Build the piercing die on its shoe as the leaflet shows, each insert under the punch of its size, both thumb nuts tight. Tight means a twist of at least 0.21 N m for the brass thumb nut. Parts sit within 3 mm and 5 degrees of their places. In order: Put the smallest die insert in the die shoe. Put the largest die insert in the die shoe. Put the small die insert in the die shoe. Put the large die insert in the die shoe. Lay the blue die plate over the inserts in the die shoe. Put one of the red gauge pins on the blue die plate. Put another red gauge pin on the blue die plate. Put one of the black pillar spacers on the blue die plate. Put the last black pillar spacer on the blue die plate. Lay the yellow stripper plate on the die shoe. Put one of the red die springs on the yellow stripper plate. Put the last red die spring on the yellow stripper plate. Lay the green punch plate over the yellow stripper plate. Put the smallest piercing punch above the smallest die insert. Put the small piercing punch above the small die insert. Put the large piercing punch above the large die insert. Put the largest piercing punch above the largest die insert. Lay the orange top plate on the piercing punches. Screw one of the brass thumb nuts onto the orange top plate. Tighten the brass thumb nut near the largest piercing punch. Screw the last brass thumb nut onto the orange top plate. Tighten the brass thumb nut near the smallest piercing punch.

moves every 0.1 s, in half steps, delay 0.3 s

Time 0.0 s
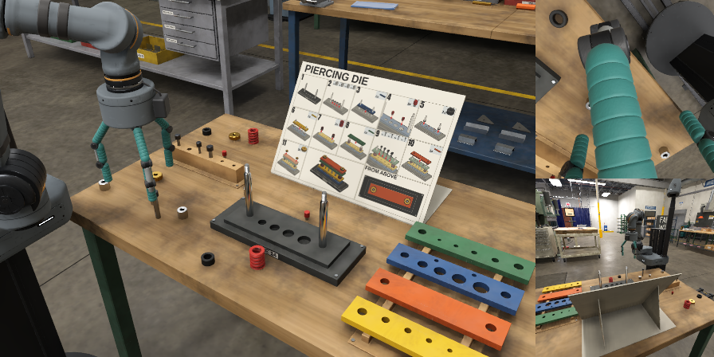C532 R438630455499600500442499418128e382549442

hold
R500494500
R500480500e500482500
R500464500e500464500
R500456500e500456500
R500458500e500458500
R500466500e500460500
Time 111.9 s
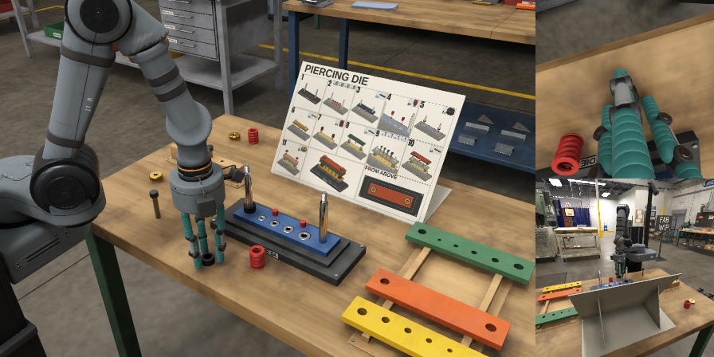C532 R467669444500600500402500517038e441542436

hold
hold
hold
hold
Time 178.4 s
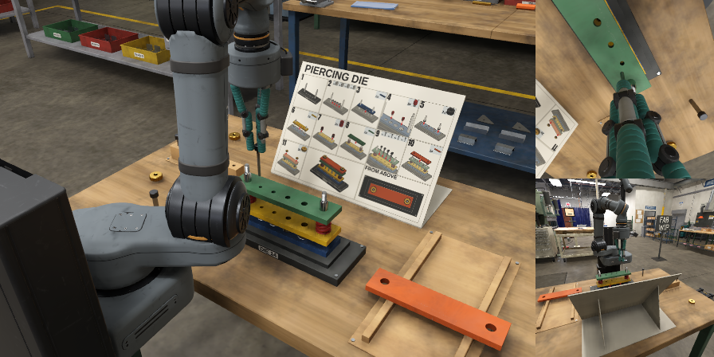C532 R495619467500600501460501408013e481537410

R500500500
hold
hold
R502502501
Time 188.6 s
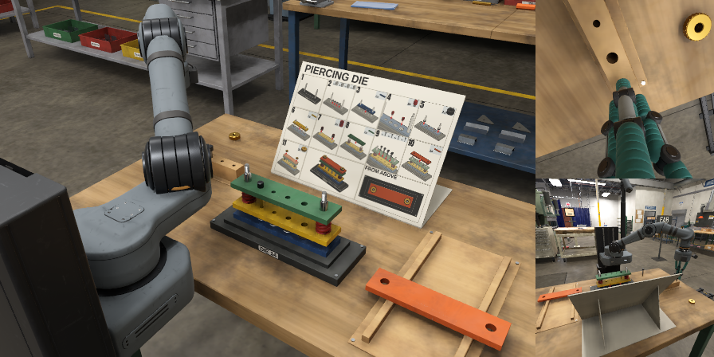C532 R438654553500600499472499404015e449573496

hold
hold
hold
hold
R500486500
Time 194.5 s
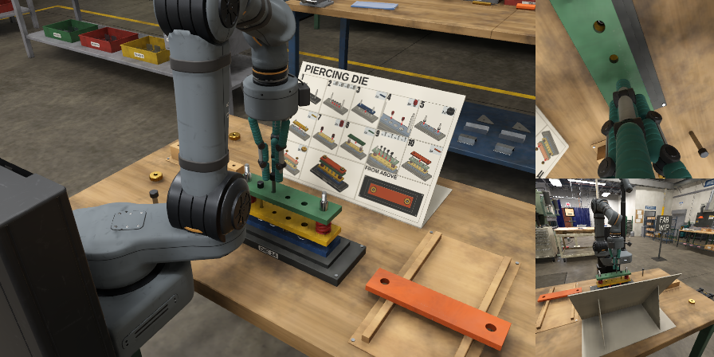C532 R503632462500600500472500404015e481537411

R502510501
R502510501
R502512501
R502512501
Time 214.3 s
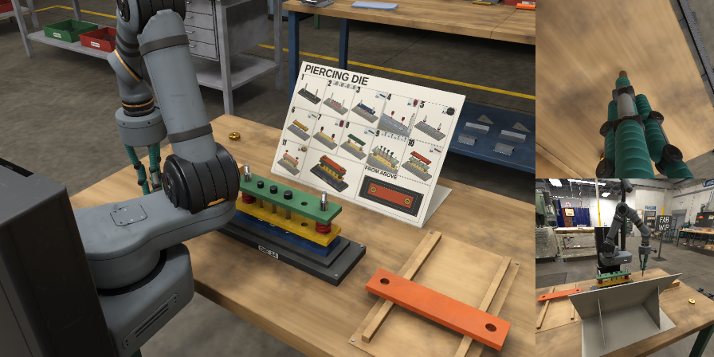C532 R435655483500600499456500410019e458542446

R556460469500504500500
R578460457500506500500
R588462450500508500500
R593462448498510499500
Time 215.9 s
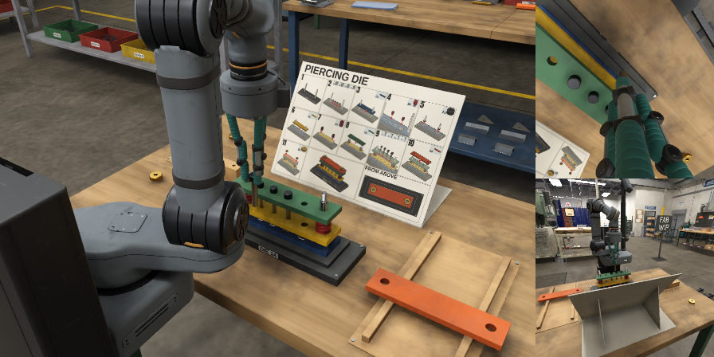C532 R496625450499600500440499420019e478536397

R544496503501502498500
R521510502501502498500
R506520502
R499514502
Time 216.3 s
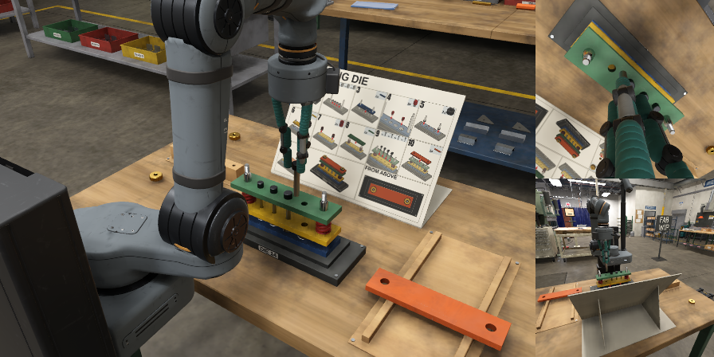C532 R515619450499600500436499423019e483537401

hold
R500500500
hold
hold
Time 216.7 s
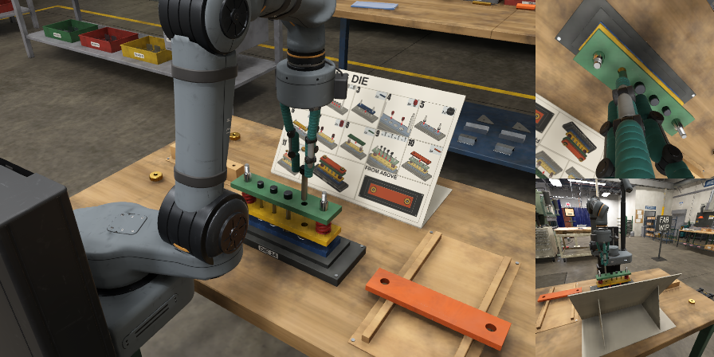C532 R518622450500600500435500424019e484537403

R500502500
R501506498
R501510498
R500510500
R500510500
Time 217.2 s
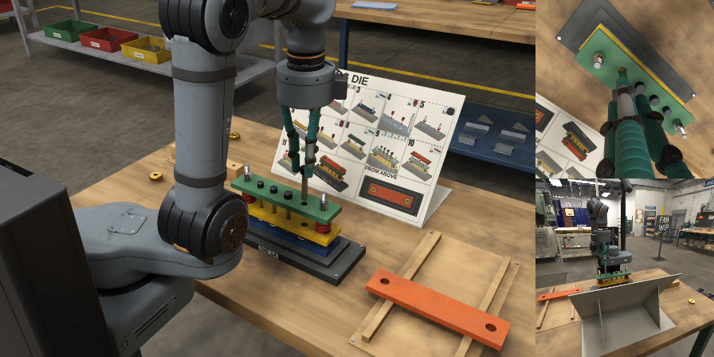C532 R518622450500600500435500424019e484537403

R500510500
R500510500
R500510500
R500510500
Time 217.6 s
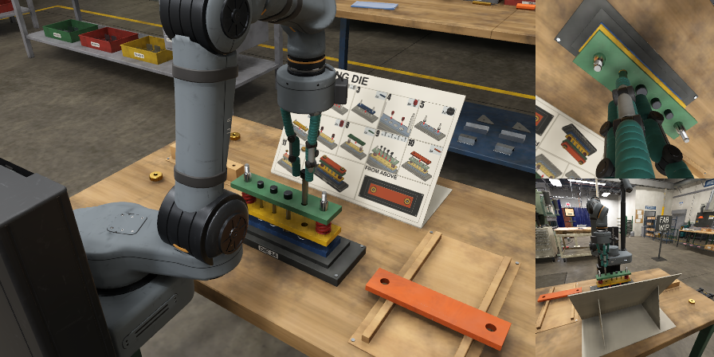C532 R518624450500600500435500424019e484537403

R500510500
R500510500
R500510500
R500510500
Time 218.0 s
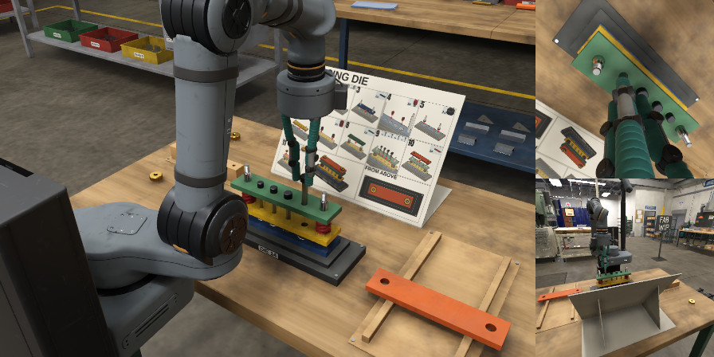C532 R518627450500600500435500424019e485538403

R500510500
R500510500
R500512500
R500512500
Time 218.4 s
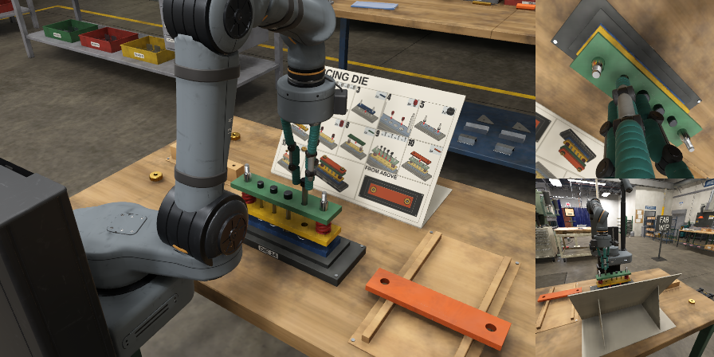C532 R518629450500600500435500424019e485538404

R500510500
R500510500
R500510500
R500510500
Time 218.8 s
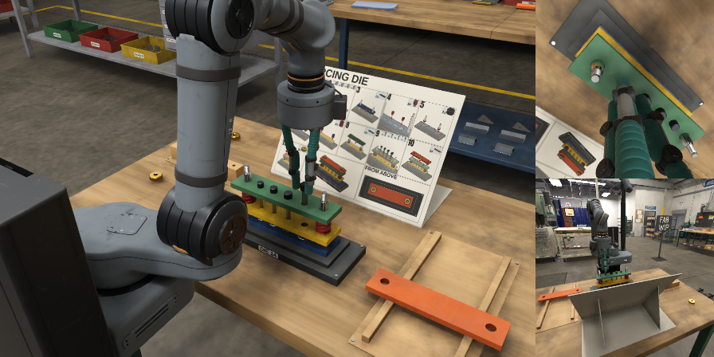C532 R518632450500600500435500424019e486538405

R500510500
R500510500
R500510500
R500510500
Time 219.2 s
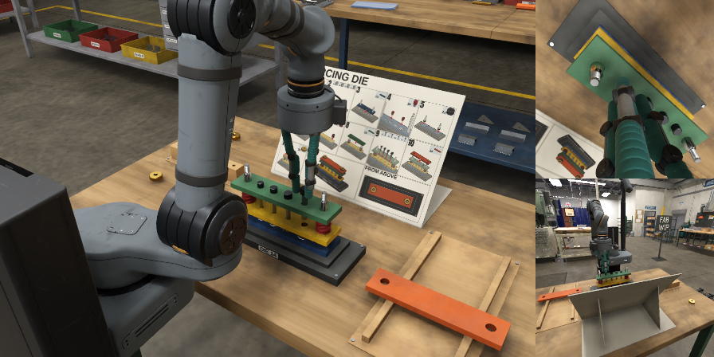C532 R518634450500600500435500424019e486538405

R501510498
R501510498
R502510501
R502510501
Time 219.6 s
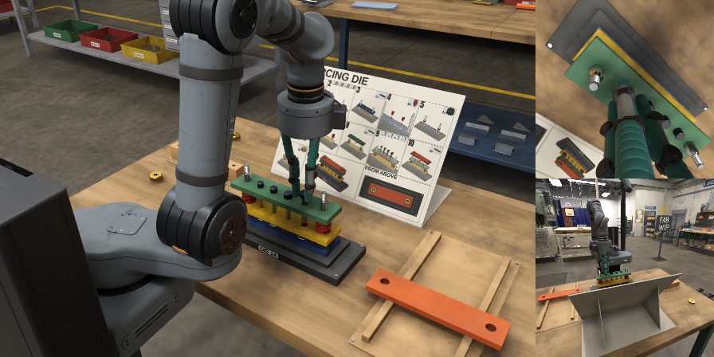C532 R518636450500600500435500424019e487538406

R502512501
R503512499
R503510499
hold
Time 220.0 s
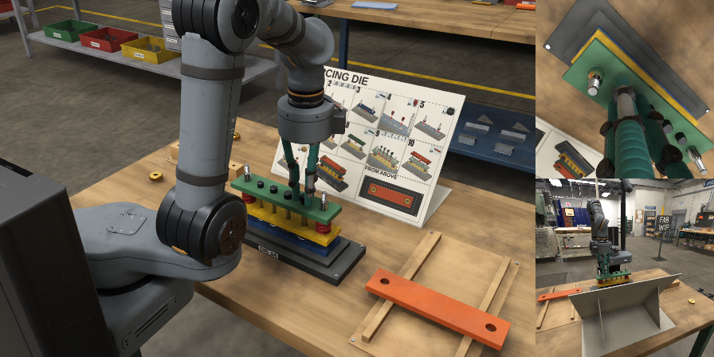C532 R517638450500600500435500424019e487539407

R502500501
hold
hold
hold
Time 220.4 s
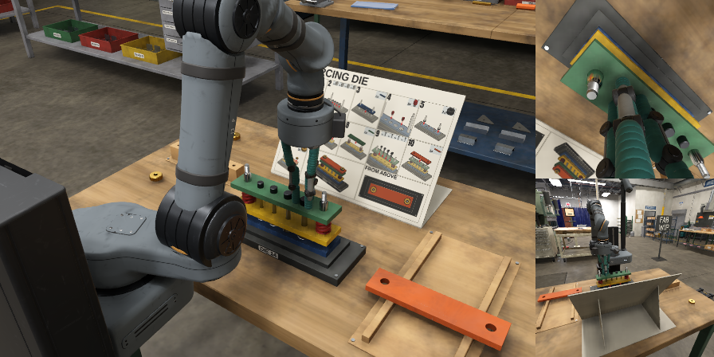C532 R517640450500600500435500424019e488539407

hold
hold
R503500499500500500514
R503500499500500500507
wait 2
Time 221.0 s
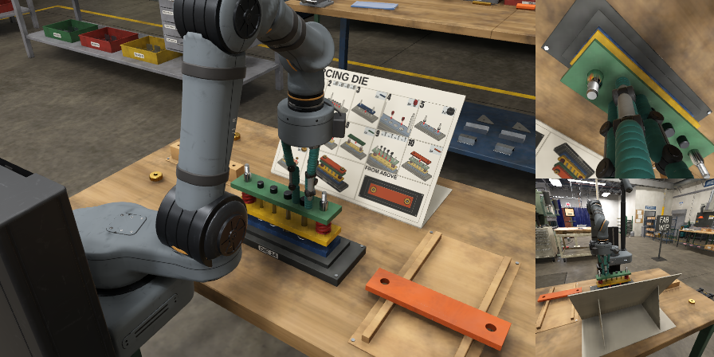C532 R518640450500600500435500424019e488539407

hold
hold
R498488499
R500472500
R504450495
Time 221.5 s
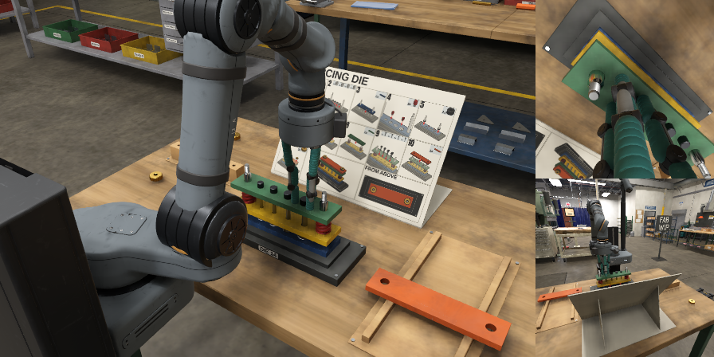C532 R518640450500600500435500424026e488539407

R512434488
R526444474500498500500
R539468464498498499540
R539490464498500499540
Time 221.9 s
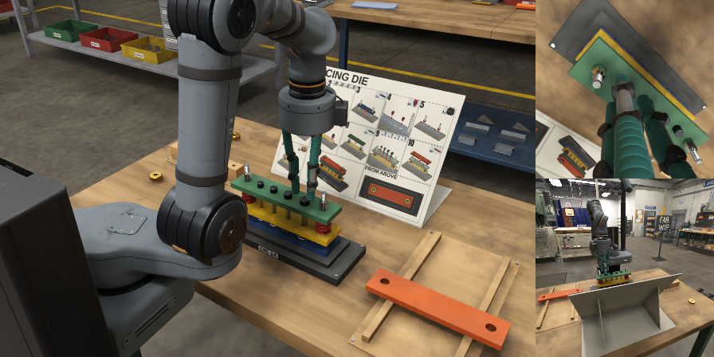C532 R518632449500600500435500424026e486538405

R535504469500500500540
R540514460500498500540
R554524449498498499540
R564536440499498497540
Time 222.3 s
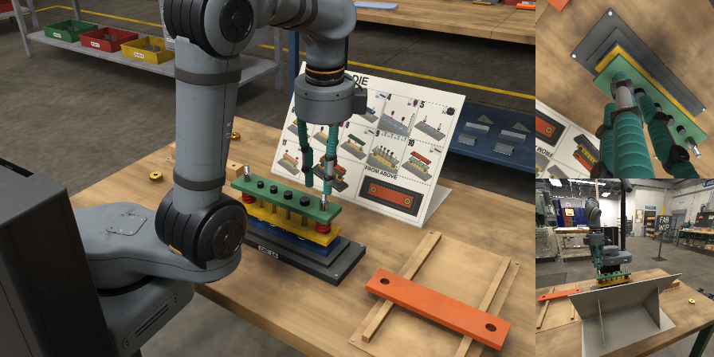C532 R526626442500600500436500423035e486538401

R570544436501496498540
R569548433501496498533
R569550433
R571552434499498497500
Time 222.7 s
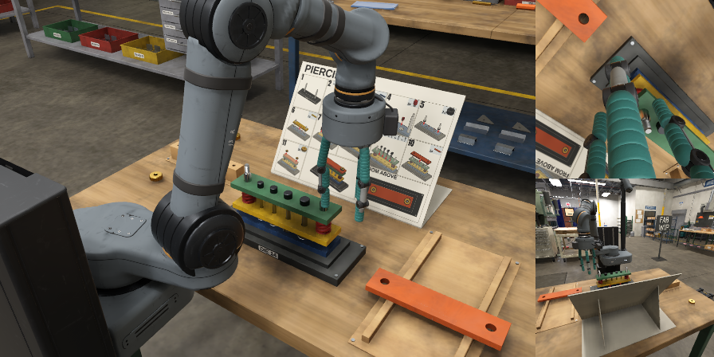C532 R537632431500600500437500422070e491539399

R568554435
R563550442499498497500
R556542448499498497500e545530480
R541530463
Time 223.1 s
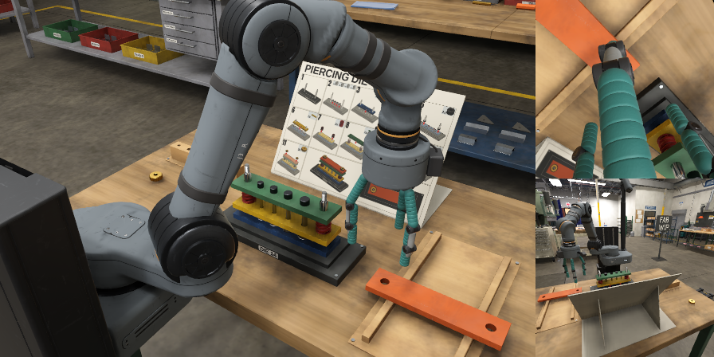C532 R552643417499600500439500421099e502543397

R524518478
R510508491
hold
hold
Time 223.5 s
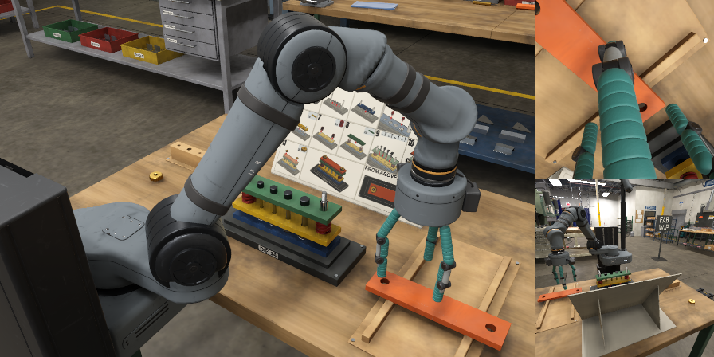C532 R562652406499600500440500420099e512549393

hold
R508506497
R517516490
R527528483
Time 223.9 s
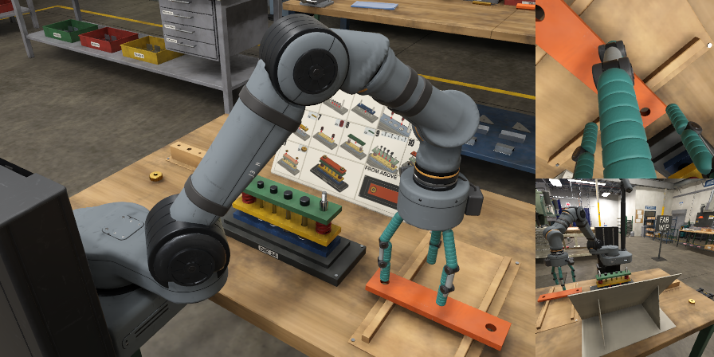C532 R563652406500600500440500420099e513550392

R529538477500498500500
R524542484
R513540490
R505534498
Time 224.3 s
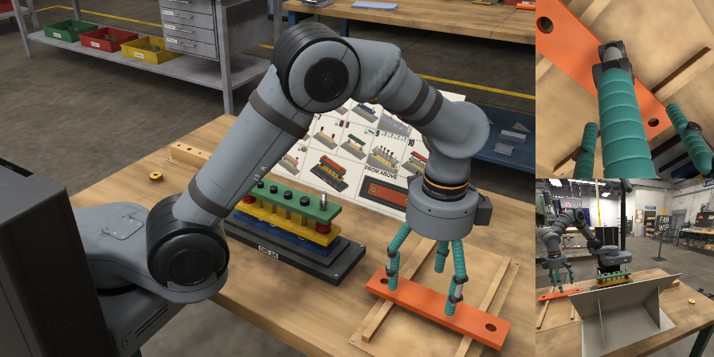C532 R567657403500600500440500420099e516552392

R501526498
R498514499
hold
hold
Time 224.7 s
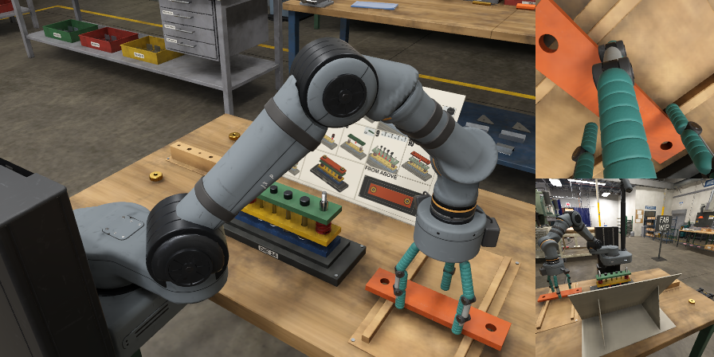C532 R570665401500600500441500420099e522557391

R500500500500500500471
hold
hold
hold
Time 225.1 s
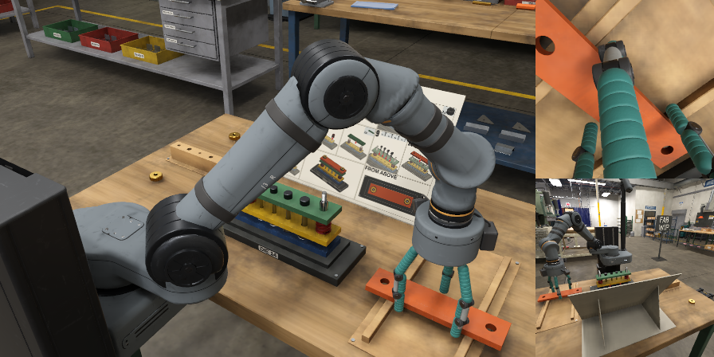C532 R569666401500600500441500420099e522557391

hold
R500500500
hold
hold
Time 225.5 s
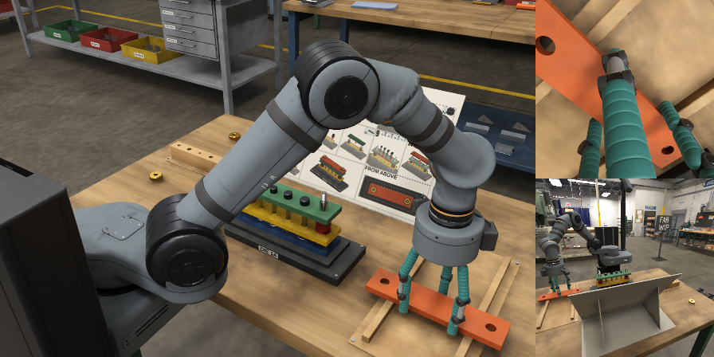C532 R570666401500600500440500420082e522557391

R500488500
R499472502
R496442505
R486416507
R468398515
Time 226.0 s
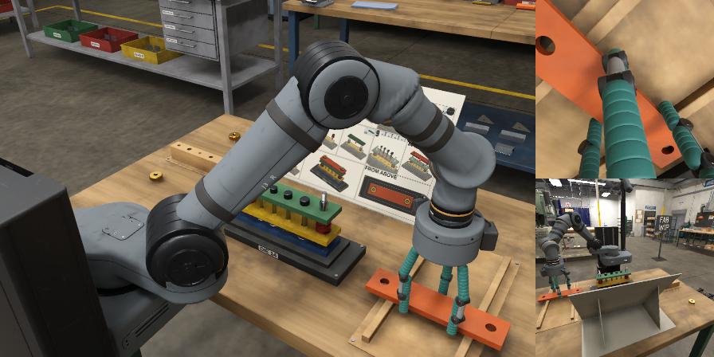C532 R569666401500600500440500420082e522557391

R449402524
R430420534
R419434540
R415440543e426470495
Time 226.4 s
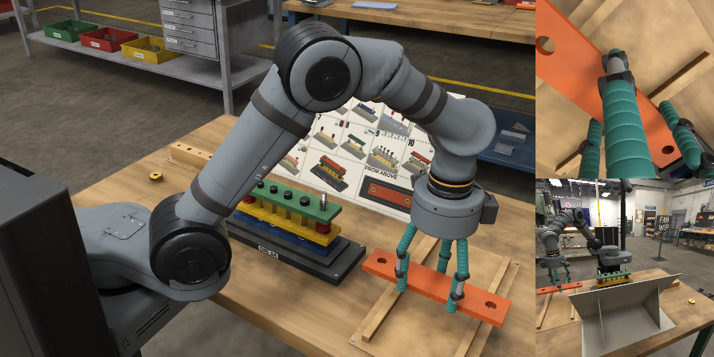C532 R566651403500600500441500420082e515550392

R416444547
R416450552
R417456561
R420464569
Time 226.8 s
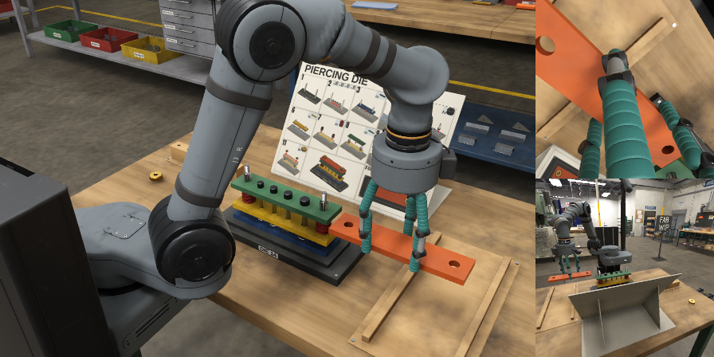C532 R551637411501600499441500420082e498542392

R422470574
R424478579503500503500
R429486583
R430490586
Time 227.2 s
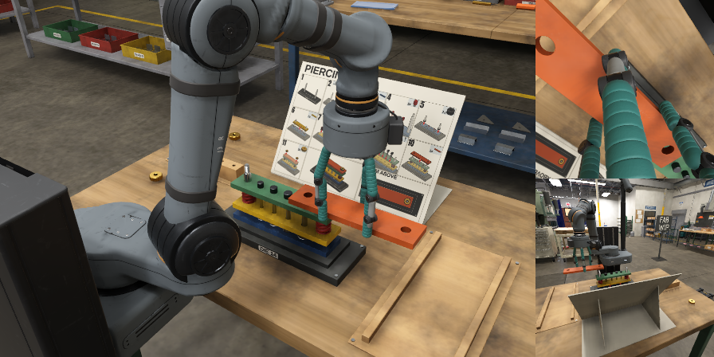C532 R533629423501600499440500420082e485538393

R434490585
R437492578
R447492567
R461492547
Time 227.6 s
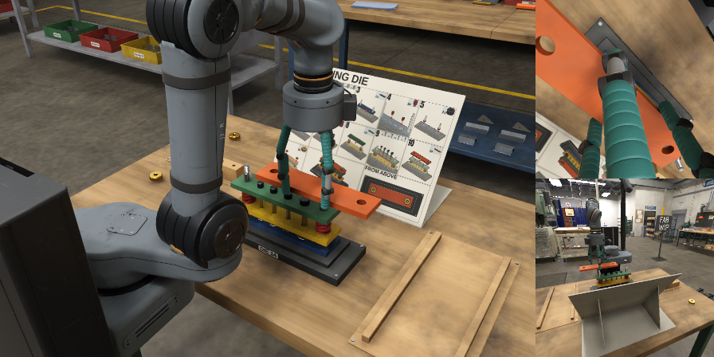C532 R518627441500600499440499420082e481537398

R477492529
R488492512
hold
hold
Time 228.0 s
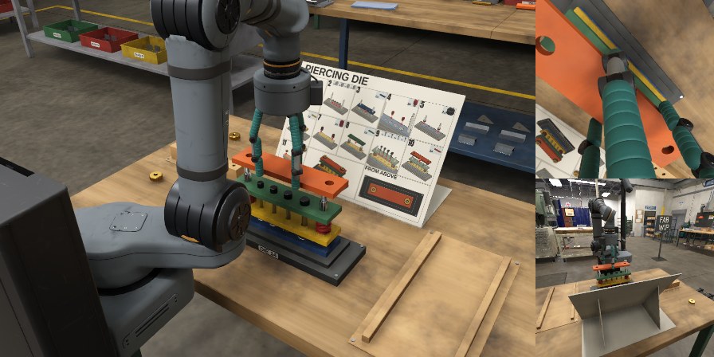C532 R507627455500600499440499420082e481537405

hold
R500494500
R501496498
R501498498
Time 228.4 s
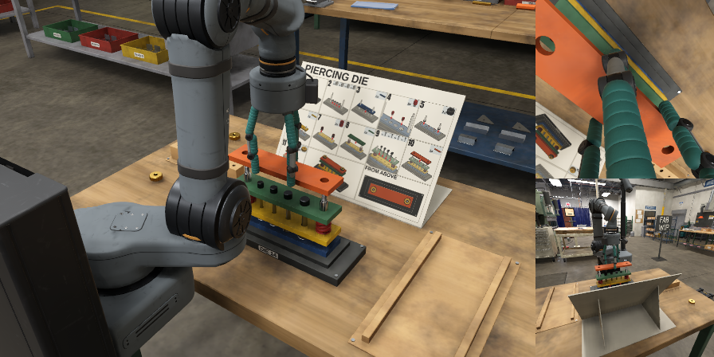C532 R506627457500600499440499420082e481537406

R501498498503502499500
R500498500
R498500499
R500502500
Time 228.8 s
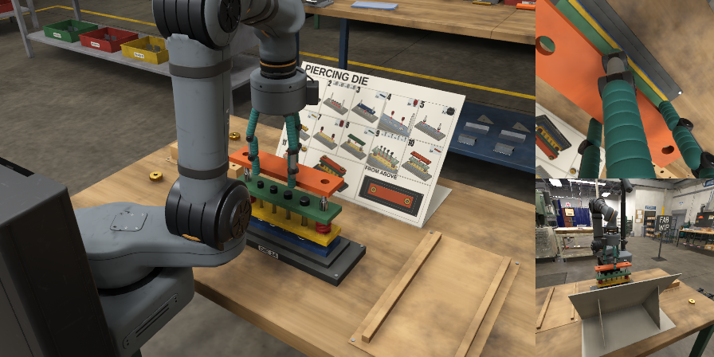C532 R506628457500600499440500420082e481537406

R500502500
R499502497
R499502497
R498502499
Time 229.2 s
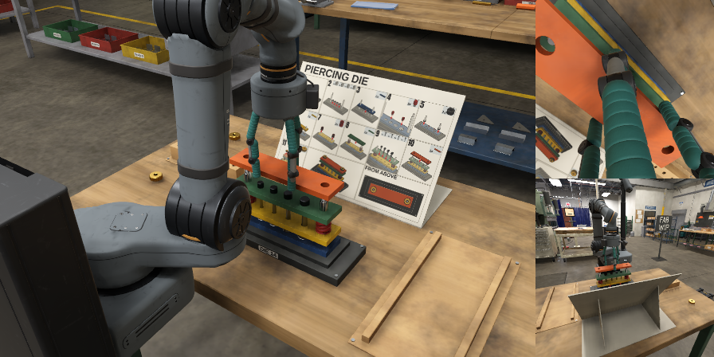C532 R506629457500600500440500420082e481537406

R500500500
R500500500
R498496499
hold
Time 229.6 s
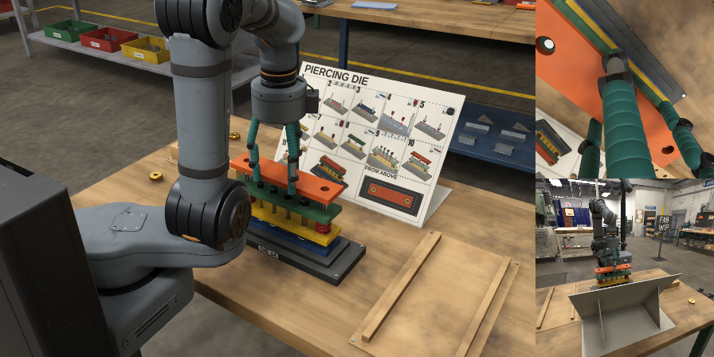C532 R506632457500600500440500420082e482537407

hold
hold
R500496500
R500500500
R499502497
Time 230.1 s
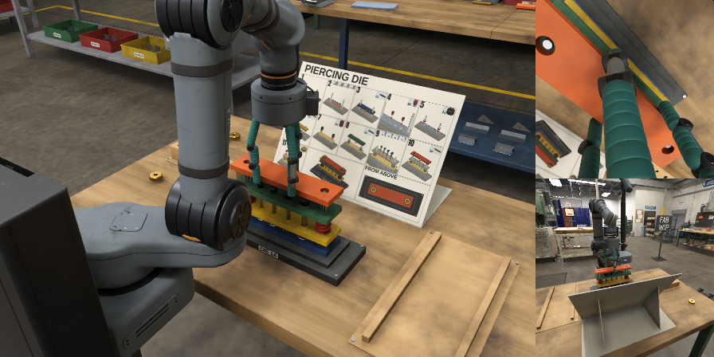C532 R506632457500600500440500420082e482537407

R499502497
hold
hold
hold
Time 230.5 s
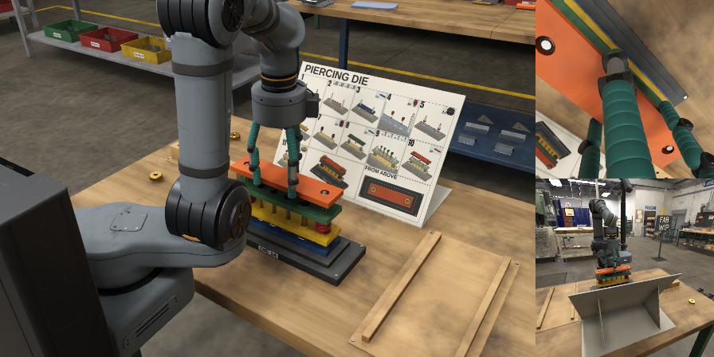C532 R506634457500600500440500420082e482537408

R498494499
R500498500
R498502499
R498502499
R500500500
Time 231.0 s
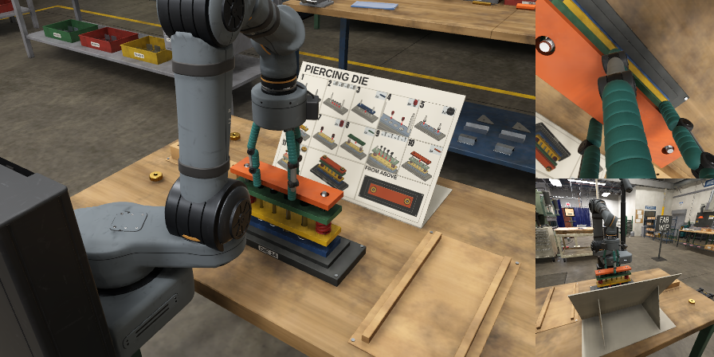C532 R506634457500600500440500420082e482537408

R502500501
R501502503
R501502503
R501502503
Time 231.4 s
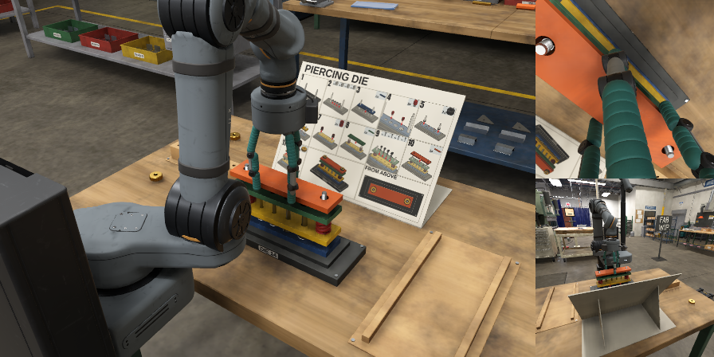C532 R506636457500600500440500420082e483537408

hold
hold
R502494501502500501500
hold
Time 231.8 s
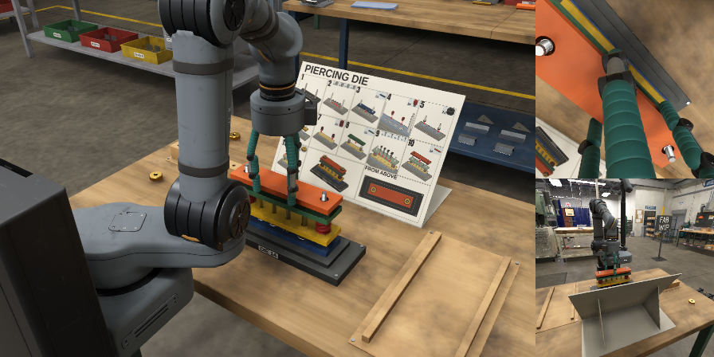C532 R506637457501600499440500420082e483537409

hold
hold
hold
hold
R500492500
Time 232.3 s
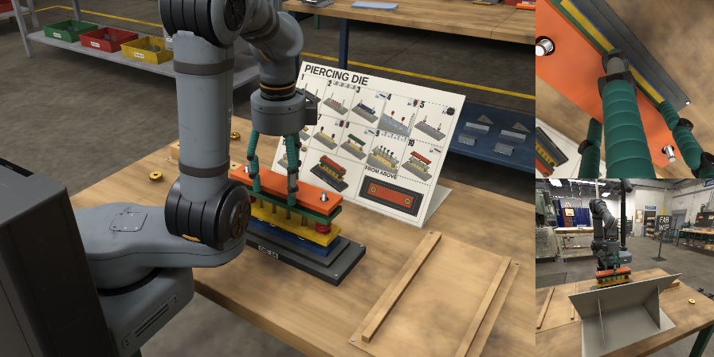C532 R506637457501600499440500420082e483537409

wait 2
R500494500501500498500
R500500500500500500514
R500500500500500500512
hold
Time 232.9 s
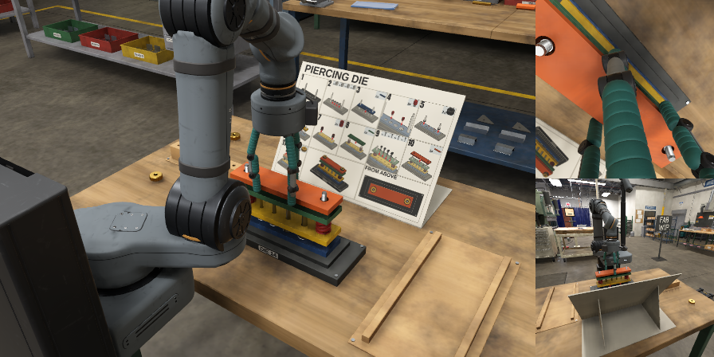C532 R506637456500600500440500420082e483537409

hold
hold
hold
hold
